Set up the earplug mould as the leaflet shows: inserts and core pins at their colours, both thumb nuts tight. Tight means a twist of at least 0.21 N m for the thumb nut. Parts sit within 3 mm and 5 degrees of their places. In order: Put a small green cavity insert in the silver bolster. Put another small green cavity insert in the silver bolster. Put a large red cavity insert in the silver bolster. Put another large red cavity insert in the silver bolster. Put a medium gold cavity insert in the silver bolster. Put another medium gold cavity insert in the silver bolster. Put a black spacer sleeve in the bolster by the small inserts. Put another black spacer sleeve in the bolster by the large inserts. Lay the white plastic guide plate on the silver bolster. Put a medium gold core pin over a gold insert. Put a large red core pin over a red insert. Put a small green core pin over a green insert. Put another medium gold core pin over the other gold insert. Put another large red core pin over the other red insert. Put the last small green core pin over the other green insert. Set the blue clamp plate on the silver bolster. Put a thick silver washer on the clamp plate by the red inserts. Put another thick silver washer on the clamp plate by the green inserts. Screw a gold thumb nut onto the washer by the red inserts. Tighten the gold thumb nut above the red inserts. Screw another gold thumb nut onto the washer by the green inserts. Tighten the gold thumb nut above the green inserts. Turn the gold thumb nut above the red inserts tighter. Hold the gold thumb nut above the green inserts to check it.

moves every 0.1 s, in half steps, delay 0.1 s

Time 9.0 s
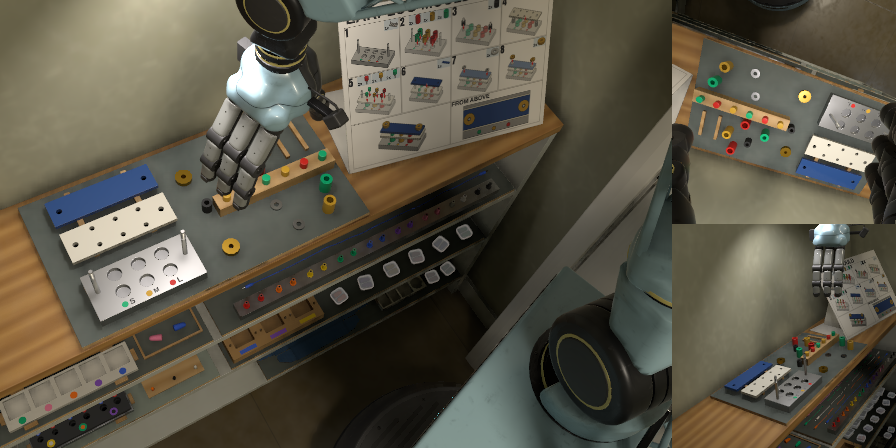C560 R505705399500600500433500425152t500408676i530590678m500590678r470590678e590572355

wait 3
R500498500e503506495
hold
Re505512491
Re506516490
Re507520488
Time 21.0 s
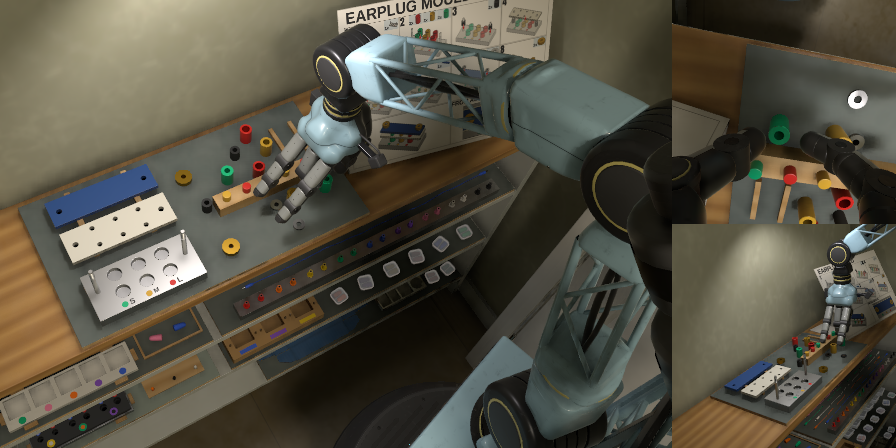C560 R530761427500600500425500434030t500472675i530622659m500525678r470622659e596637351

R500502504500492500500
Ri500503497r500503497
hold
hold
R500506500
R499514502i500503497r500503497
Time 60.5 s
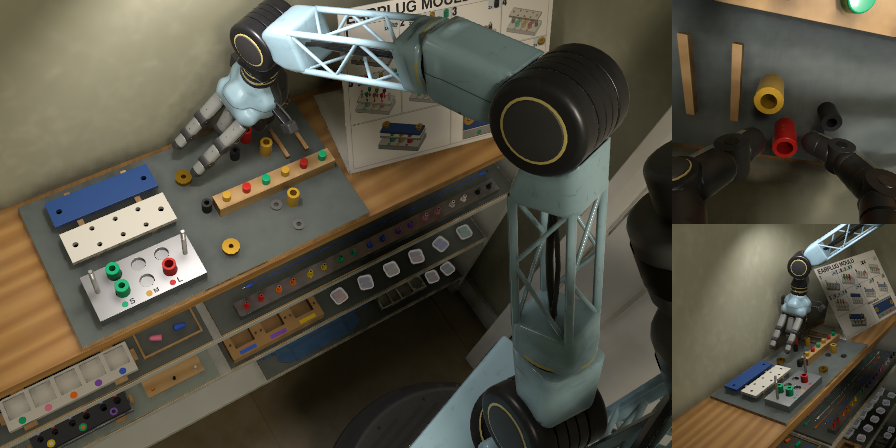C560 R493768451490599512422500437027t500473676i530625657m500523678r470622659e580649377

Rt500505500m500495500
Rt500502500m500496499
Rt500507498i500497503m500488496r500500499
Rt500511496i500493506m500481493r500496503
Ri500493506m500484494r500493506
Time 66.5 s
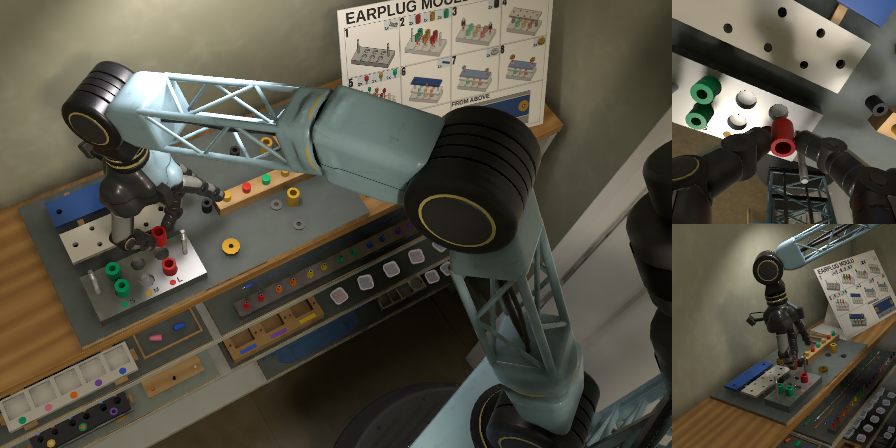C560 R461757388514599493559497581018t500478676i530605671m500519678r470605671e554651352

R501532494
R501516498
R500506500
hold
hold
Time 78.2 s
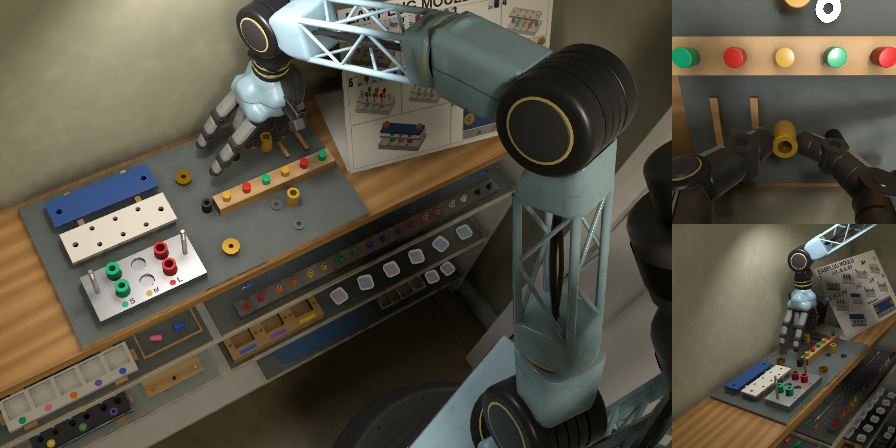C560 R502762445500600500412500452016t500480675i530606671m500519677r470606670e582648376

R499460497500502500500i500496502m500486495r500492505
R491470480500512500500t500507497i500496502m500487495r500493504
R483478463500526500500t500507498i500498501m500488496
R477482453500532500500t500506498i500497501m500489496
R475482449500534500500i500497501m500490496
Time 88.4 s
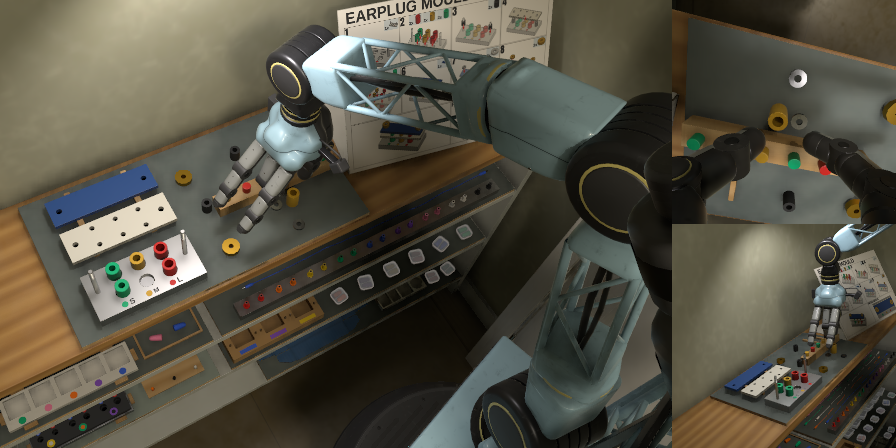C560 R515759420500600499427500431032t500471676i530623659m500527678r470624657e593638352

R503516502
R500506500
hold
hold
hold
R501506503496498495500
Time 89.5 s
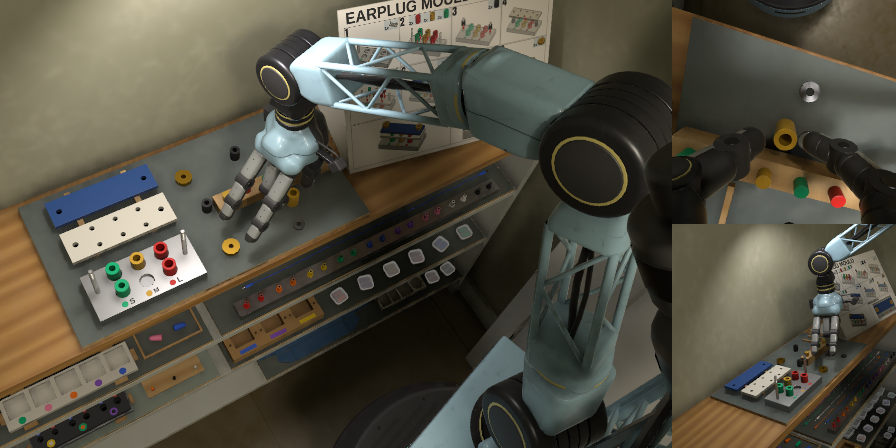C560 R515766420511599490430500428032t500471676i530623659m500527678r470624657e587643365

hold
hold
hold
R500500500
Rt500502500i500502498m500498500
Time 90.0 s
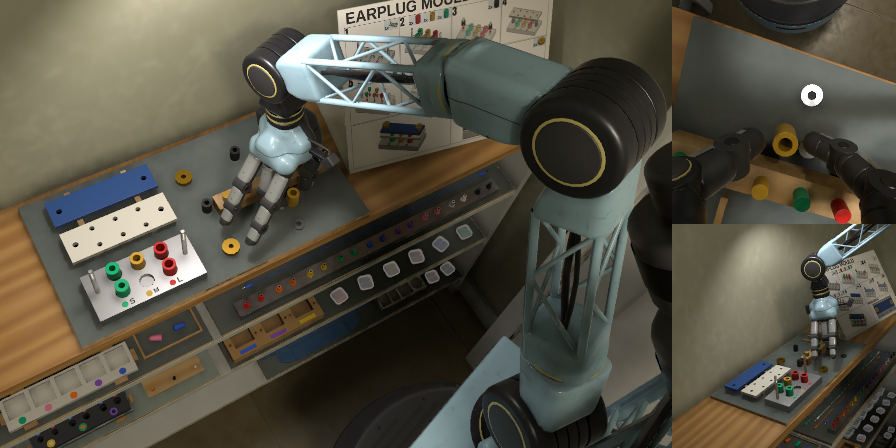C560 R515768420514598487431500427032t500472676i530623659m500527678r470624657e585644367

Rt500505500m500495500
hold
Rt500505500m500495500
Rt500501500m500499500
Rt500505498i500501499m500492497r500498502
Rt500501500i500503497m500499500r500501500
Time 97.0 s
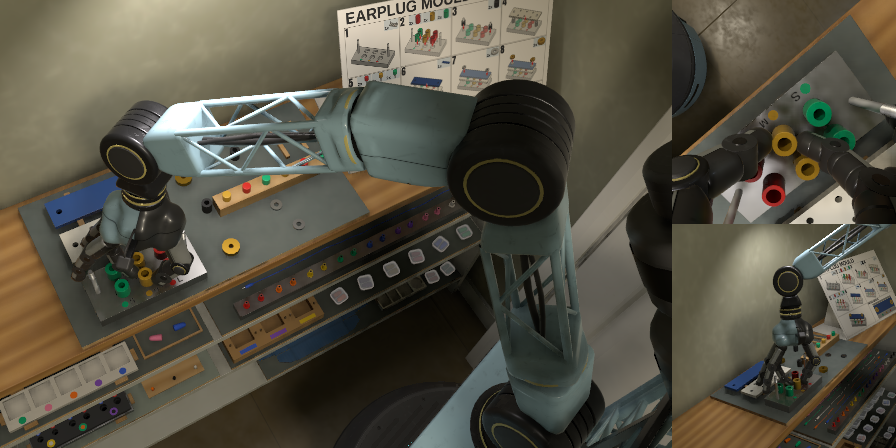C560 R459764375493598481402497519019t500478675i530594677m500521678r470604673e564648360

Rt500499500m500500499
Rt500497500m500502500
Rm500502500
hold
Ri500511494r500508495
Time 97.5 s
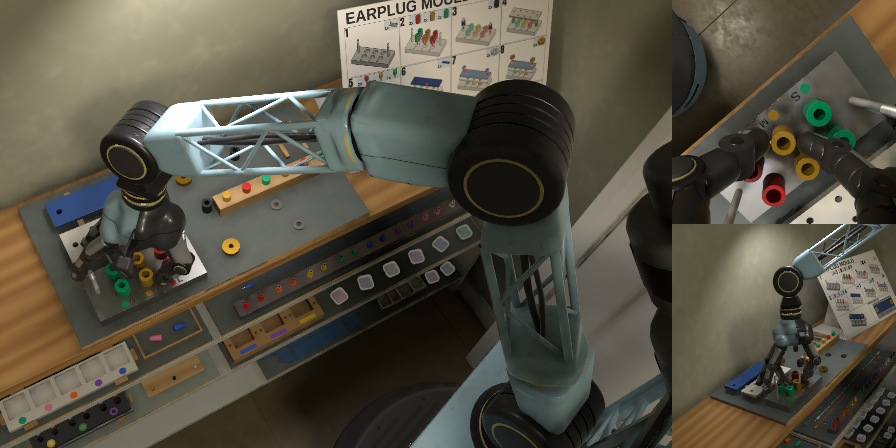C560 R459764376493598481402497519023t500475675i530594677m500522678r470604673e565648360

Rt500499500i500517491m500501500r500511492
Ri500517491m500501500r500510493
Ri500516489m500501500r500513490
Ri500514489r500514489
Ri500511491
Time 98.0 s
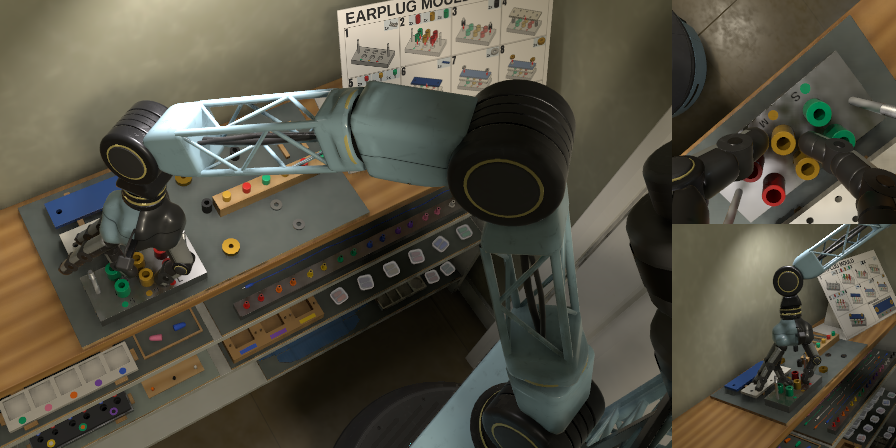C560 R459764376493598481402497519025t500474676i530616663m500523678r470618663e565648360

Ri500508494m500501500r500505496
Rr500503497
hold
R502492501
R502482501r500503497
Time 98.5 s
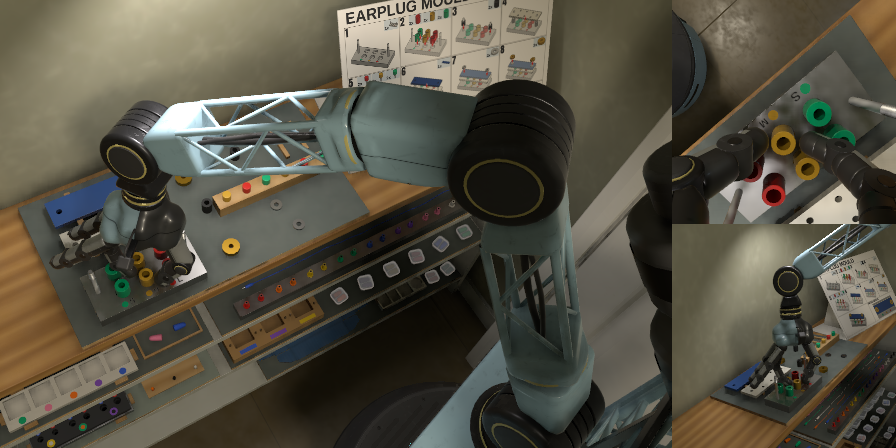C560 R459763376493598481402497519026t500474676i530625657m500524678r470622660e565648360

R500470500r500504496
R500462500
R500452500502500497500
R501446503505498496500
R502446513508496495500r500503497
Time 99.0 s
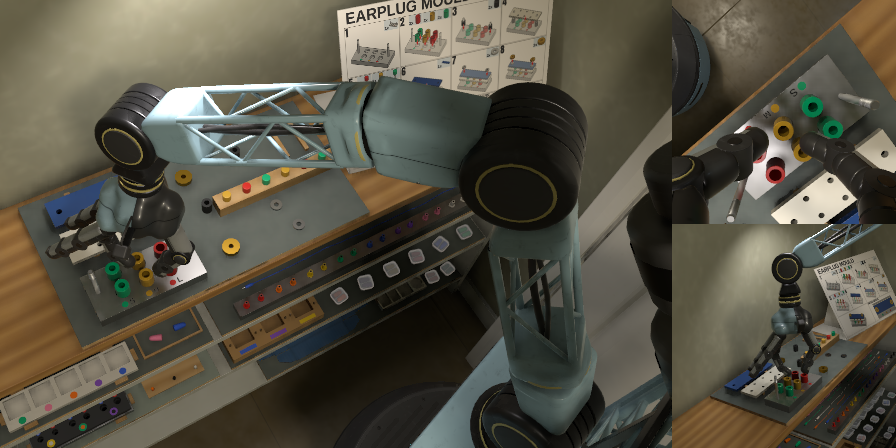C560 R459752376495598483402498519026t500474676i530624657m500524678r470622659e567646357

R508452526508492495500
R517472545508486495500
R525494562507480497500r500505496
R530504570506478499500
R531504568507478500500r500503497
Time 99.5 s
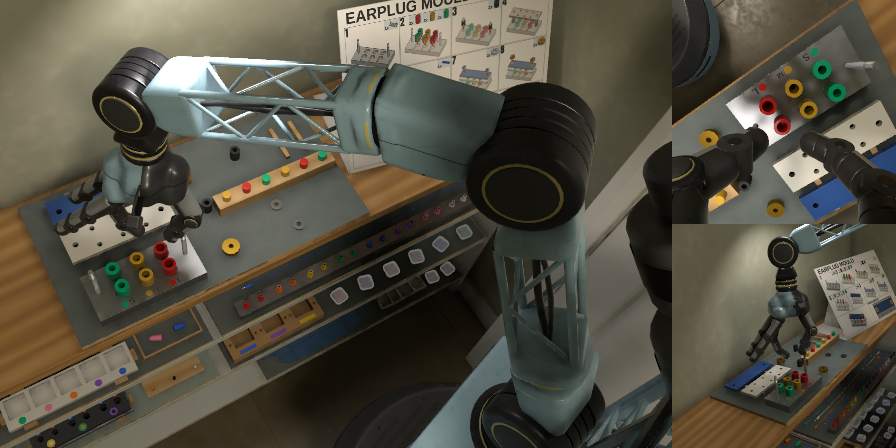C560 R464746389499599489400500505026t500474676i530624657m500524678r470624658e569646359

R529504567507478500500
R528504569507478500500
R530508570507478500500
R534512568506478499500
R533516565504480500500
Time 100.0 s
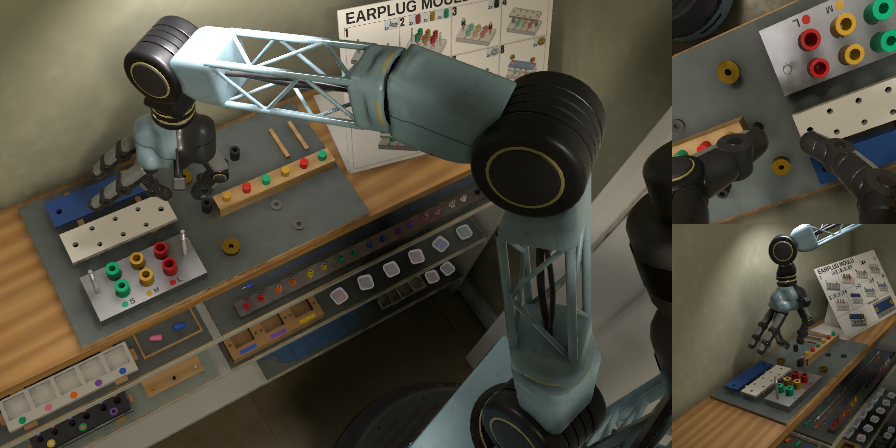C560 R472748407501600495401500484026t500474676i530624657m500524678r470625657e572646363

R533518565504480500500
R533518565504480500500
R532518567503480502500
R533518565503480502500
R533516565504480500500
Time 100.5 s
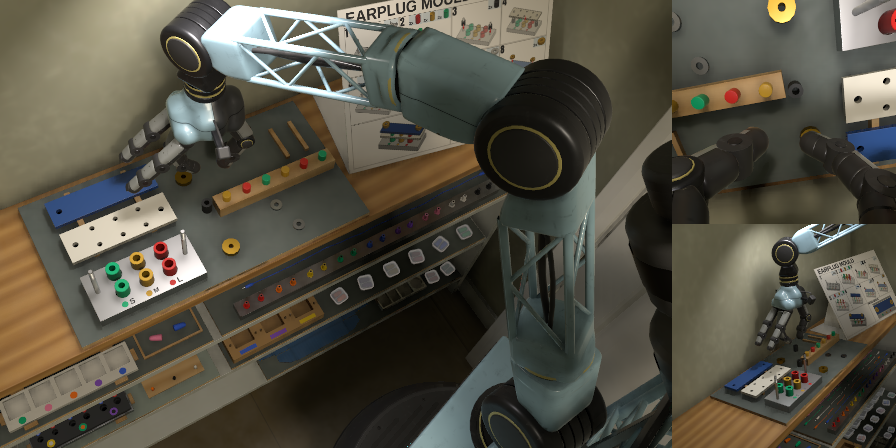C560 R481753425500600498406499465026t500474676i530624657m500524678r470625657e574648369

R530520565504482500500e511510532
R531526564503486499500
R528532554502492501500
R519536542
R509530524
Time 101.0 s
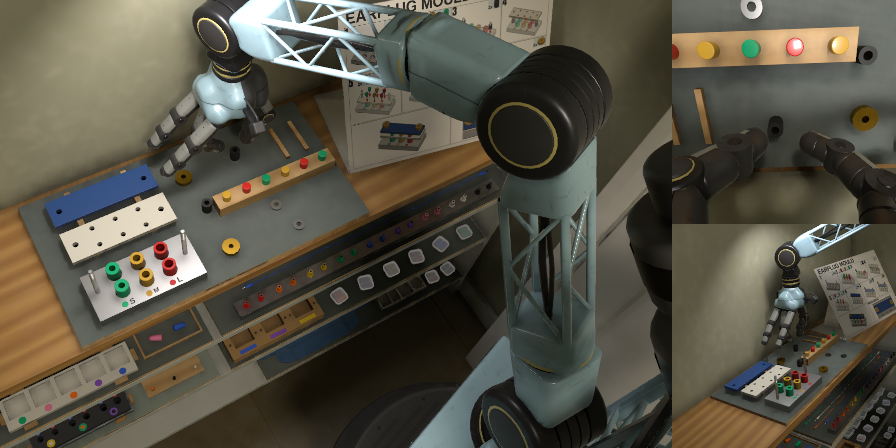C560 R488761440500600499411500455026t500474676i530624657m500524678r470625657e576651378

R504522509
hold
hold
hold
hold
R500508500500496500500
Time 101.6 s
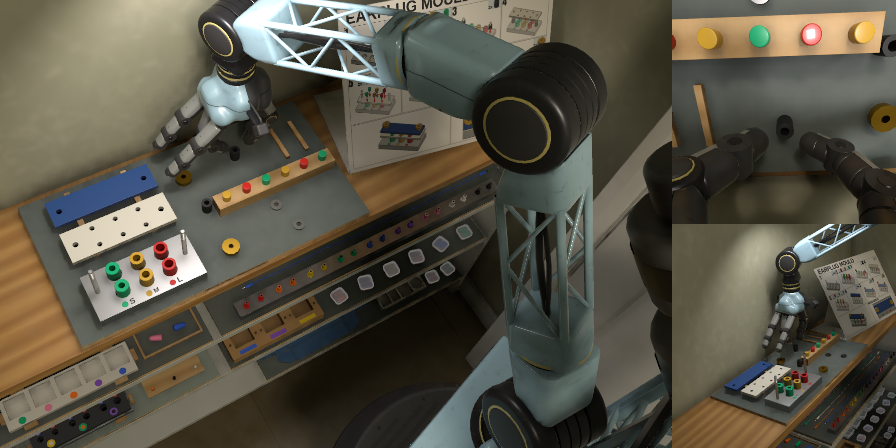C560 R489763442500600500411500455026t500474676i530624657m500524678r470625657e575651379

R500516500500490500500
R500526500500486500500
R500528500500484500500
R500524500500486500500
R500516500500490500500
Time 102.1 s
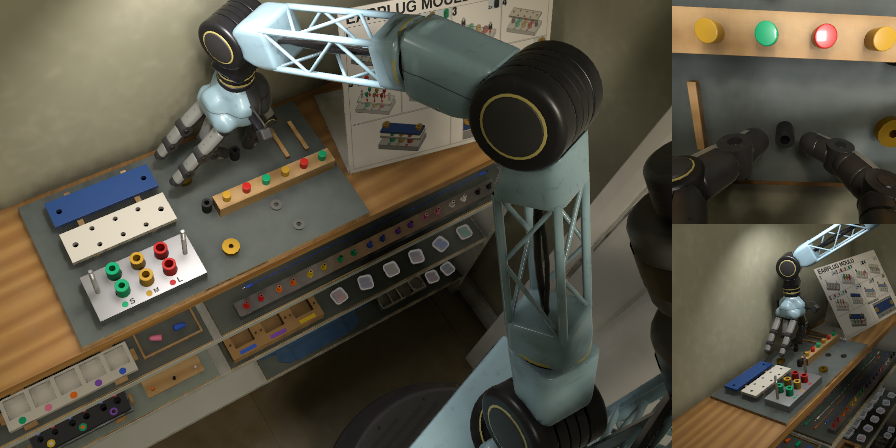C560 R489769442500600500416500446026t500474676i530624657m500524678r470625657e575653381

R498508499
R498502499500498500500
R500500500
hold
Rt500501500m500499500
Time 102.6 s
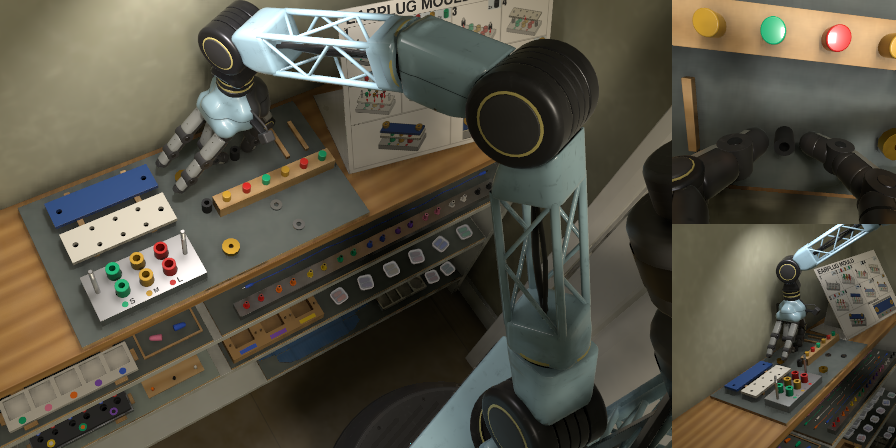C560 R489771442500600500418500443026t500474676i530624657m500524678r470625657e575653382

Rt500504500m500496500
hold
Rt500504500m500496500
Rt500504500m500496500
Rt500501500m500499500
Rt500505499i500499501m500493498r500498502
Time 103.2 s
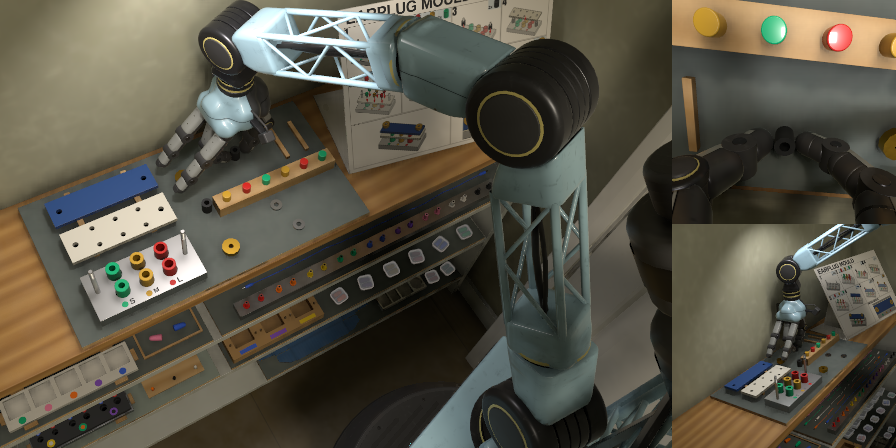C560 R489771442500600500418500443017t500479675i530624657m500519678r470625657e575653382

Rt500512495i500496504m500481492r500493506
Rt500519492i500492507m500471486
Ri500491507m500474488r500492506
R500498500t500516493i500492506m500476489r500492506
R500490500t500515494i500492506m500477490r500492506
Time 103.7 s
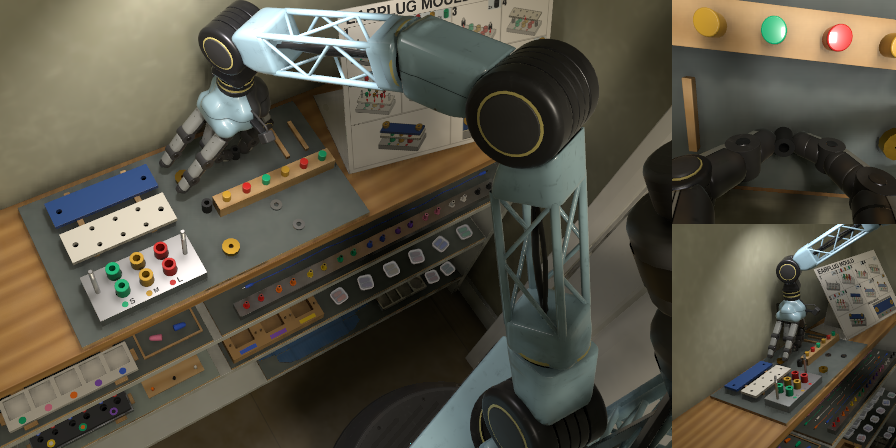C560 R489771442500600500418500443011t500482675i530616664m500516677r470617663e575653382

R500480500i500492505m500478490r500492505
R500468500t500514495i500492505m500478491r500492505
R500462500i500493504m500479491r500492505
R500458500t500513495i500493504r500492505
R499460497500502500500i500493504m500480491r500492505
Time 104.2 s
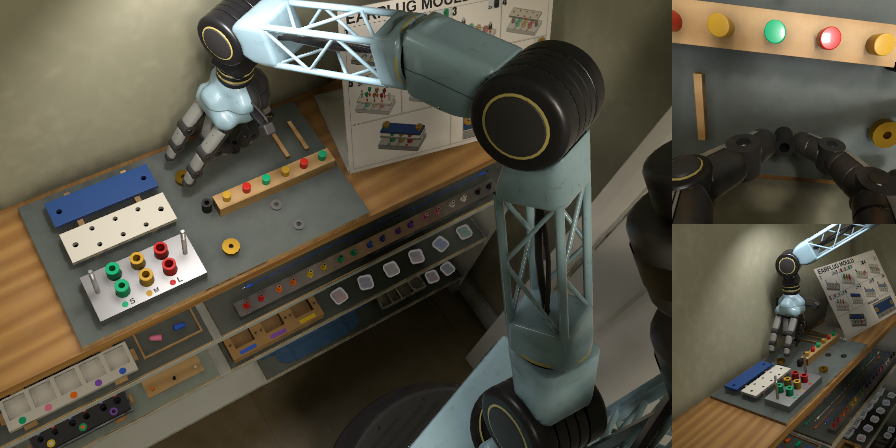C560 R489763442500600500418500443011t500482675i530605671m500516677r470605671e576651379

R493470481500516500500t500512495i500494503m500481492r500494503
R488480462500530500500i500496502
R484484450500536500500t500511496i500497501m500482493
R485484448498536499500i500497501r500497501
R485484451498536499500
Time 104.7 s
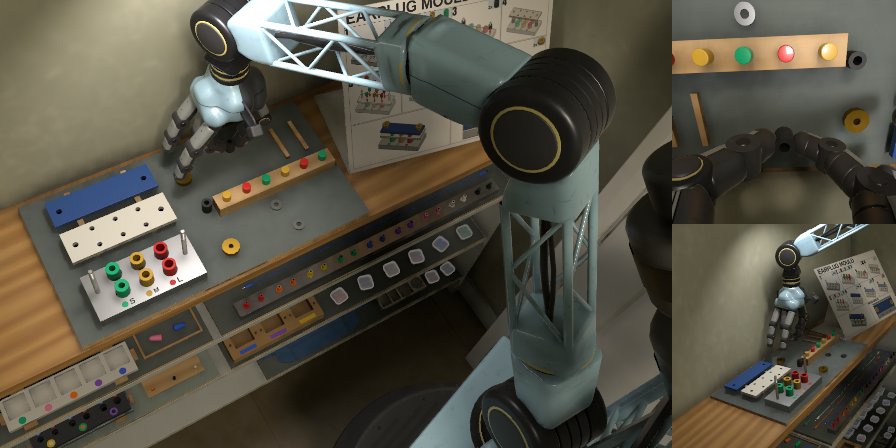C560 R486757433500600500407500462011t500482675i530598675m500517677r470598675e576648372

R485484451500536500500i500497501m500483493
R484484450500534500500t500510496
R483484452500534500500m500484493
R478486456498536499500
R473488460498536499500
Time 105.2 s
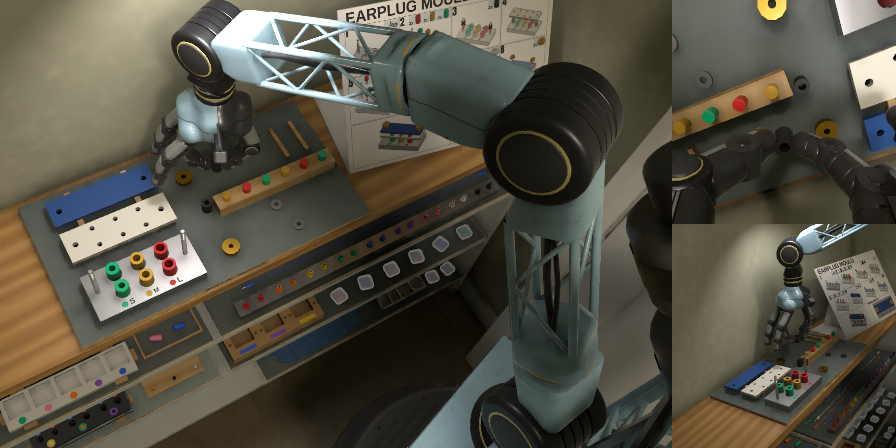C560 R481752420500600500400500495012t500482675i530594676m500517677r470595676e575646364

R467490466500536500500
R468490468500536500500
R468492468500536500500
R468494468500536500500
R468492468500534500500
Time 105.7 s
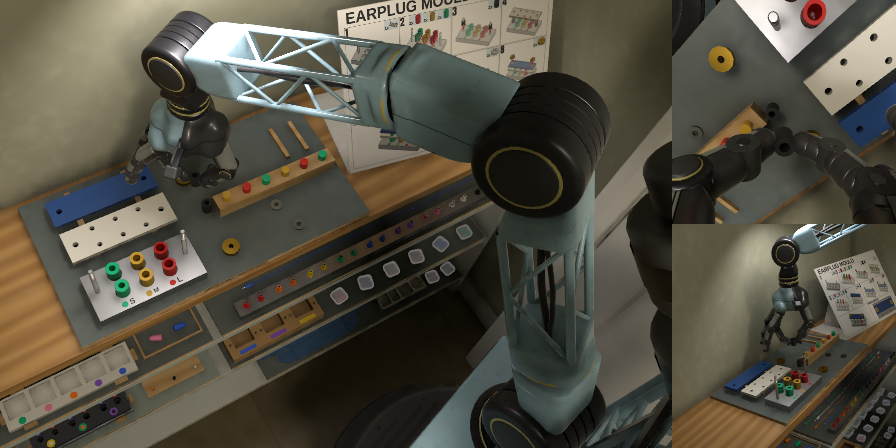C560 R472750411500600500404500529012t500482675i530594676m500517677r470595676e570646361

R468490468499534502500
R469492467499536502500
R469492467500536500500
R468492468500536500500
R464492466500534500500
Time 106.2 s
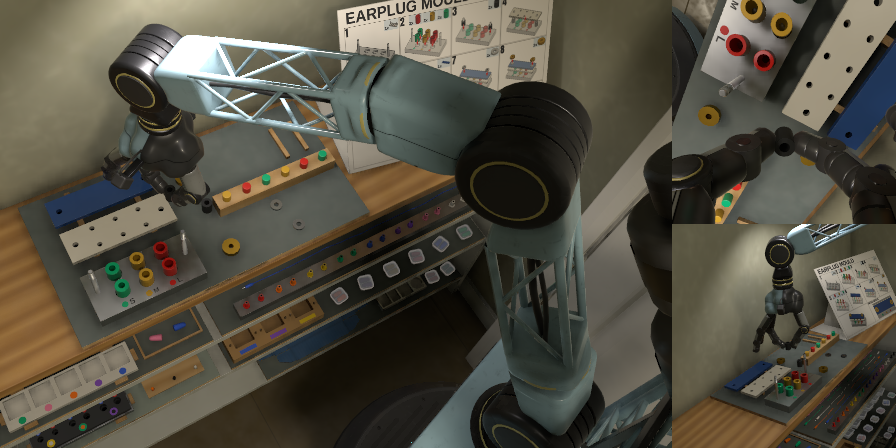C560 R464748402500600500419500559011t500482675i530594676m500517677r470595676e565647358

R460490454502530501500
R452492445502526501500
R451490439502524501500
R450490441501524503500
R450490441501524503500
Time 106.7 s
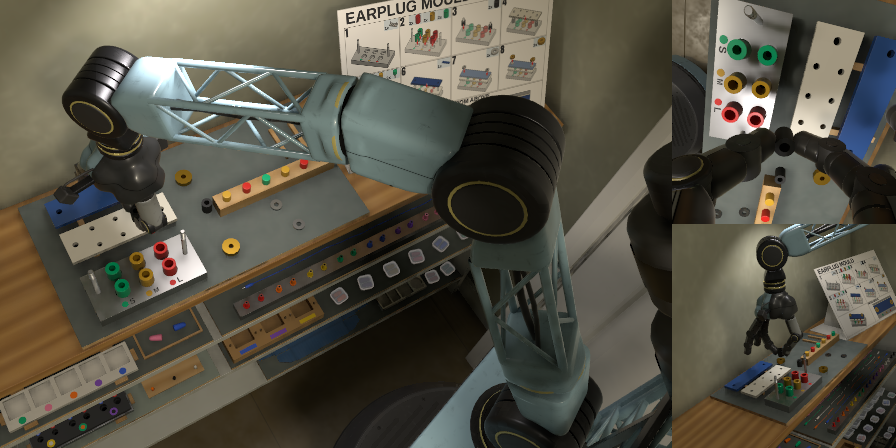C560 R451745389500600501438499579011t500482675i530594676m500517677r470595676e558649353

R452492440501522503500
R461494441502514501500
R474498444502508501500
R484502450
R488506458
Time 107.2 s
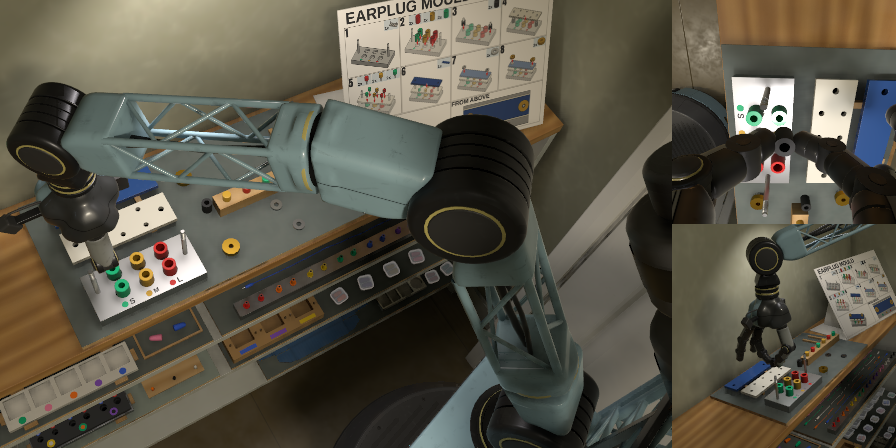C560 R441744373498600502450497587011t500482675i530594676m500517677r470595676e553650348

R494508475
R498512492
R502508501
hold
hold
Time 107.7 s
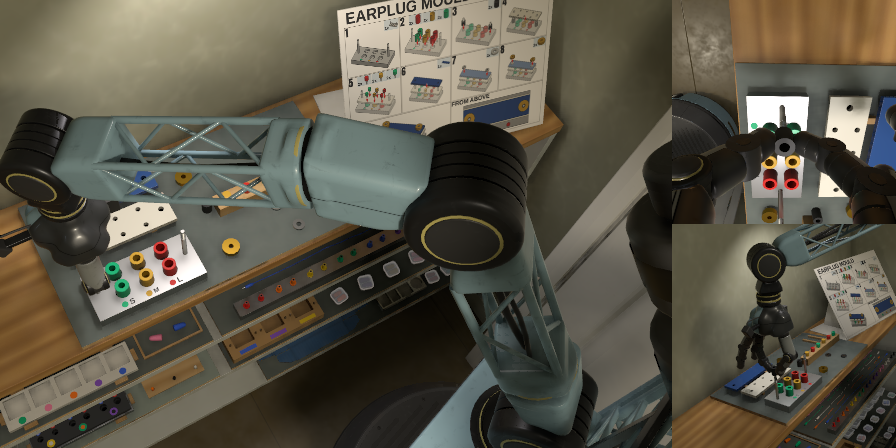C560 R440746369498600502450497587011t500482675i530594676m500517677r470595676e552650347

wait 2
R500500500
R498502499
hold
R500504500
R502504501
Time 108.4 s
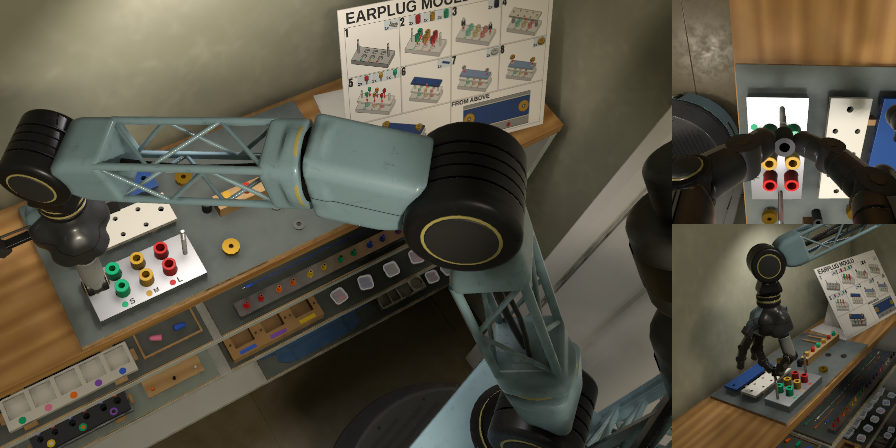C560 R440746369498600502450497587011t500482675i530594676m500517677r470595676e552650347

R502506501
R501506498
R501506498
R500506500
R500504500
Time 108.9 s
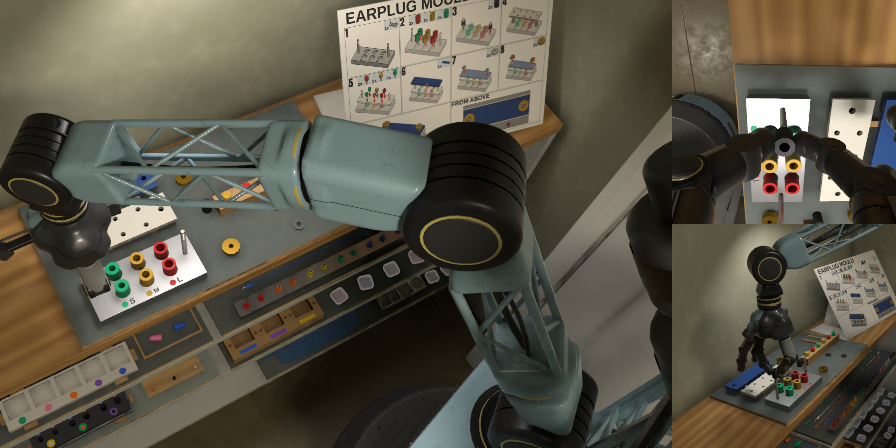C560 R440748369498600502450497587011t500482675i530594676m500517677r470595676e552651348

R500504500
R502504501
R502504501
hold
hold
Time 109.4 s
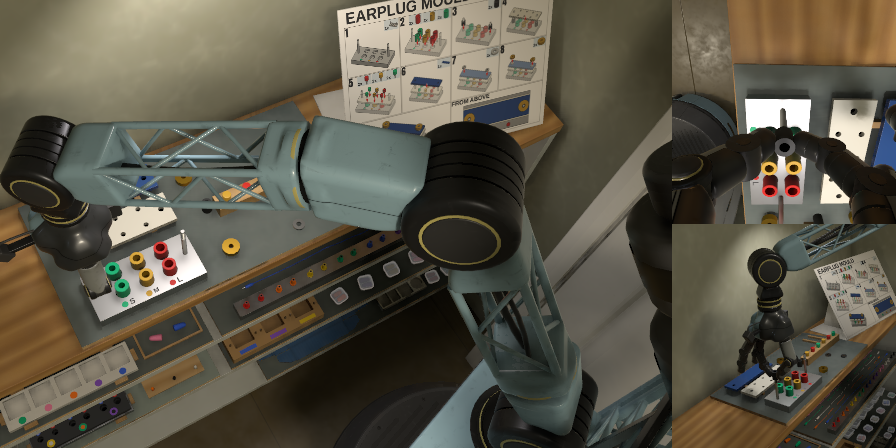C560 R440749369498600502450497587011t500482675i530594676m500517677r470595676e552651348

R500504500
R500512500
R498518499
R498522499
R500524500
R500524500
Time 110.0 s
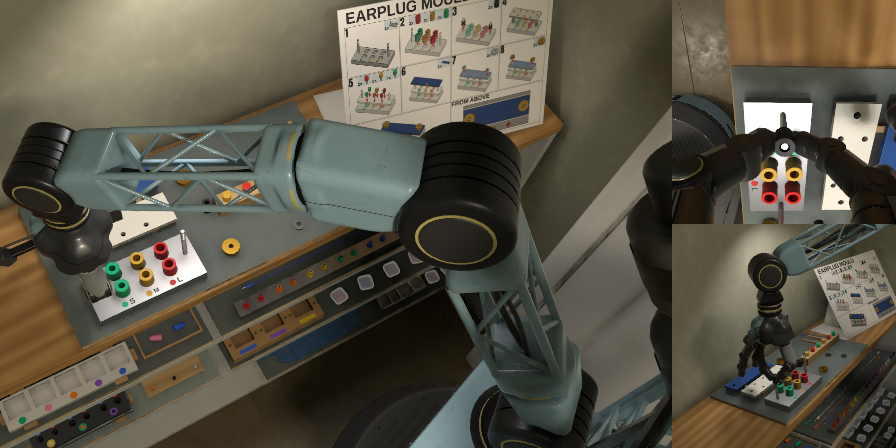C560 R440753369498600502450497587011t500482675i530594676m500517677r470595676e551651348

R500526500t500511496m500482493
R500524500
R500524500
R500524500
R500524500
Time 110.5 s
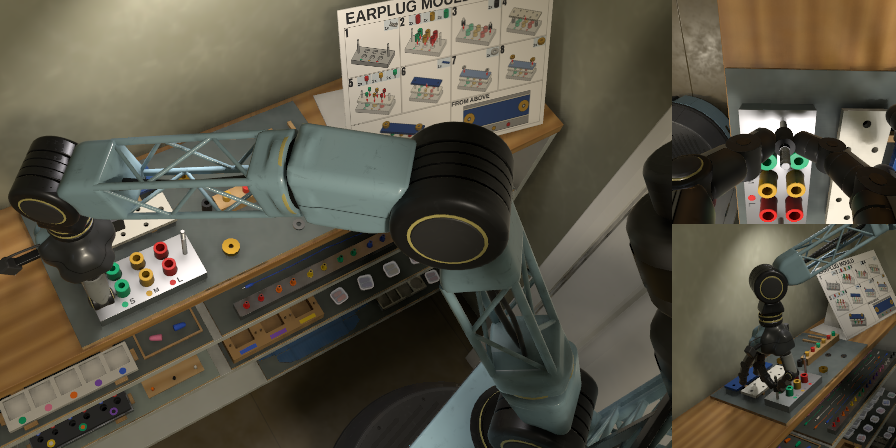C560 R440760369498600502450497587011t500482675i530594676m500517677r470595676e549653349

R500524500e494504510
R500518500
R500512500
hold
Rm500483494
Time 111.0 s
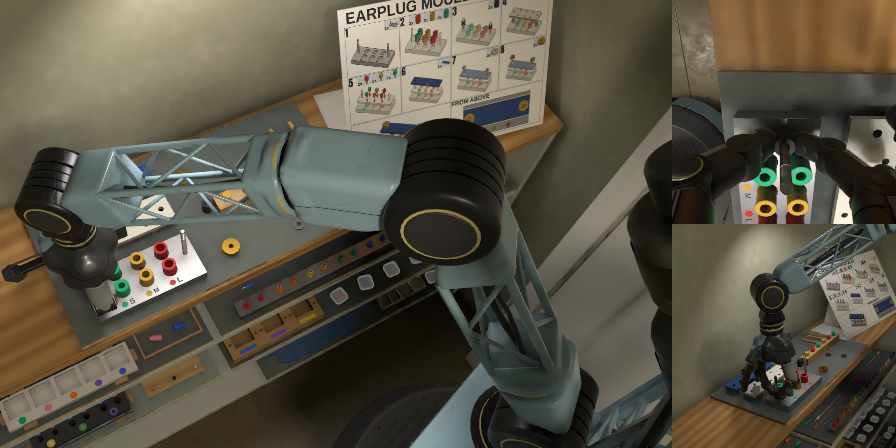C560 R440765369498600502450497587011t500482675i530594676m500517677r470595676e548653350

hold
hold
Rt500505498m500491497
Rt500499500m500500499
hold
